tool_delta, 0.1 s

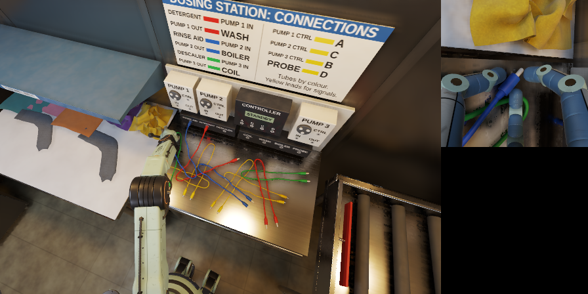R -314 989 627, -25 70 67, 69 -35 63, 25, tips 0 -20 146, 18 11 146, -16 11 146. Base. Camera 1909, -2 88 48, 100 2 0

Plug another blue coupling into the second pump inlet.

R497499501500500500504t500498501i500499500m495498501 B500500500
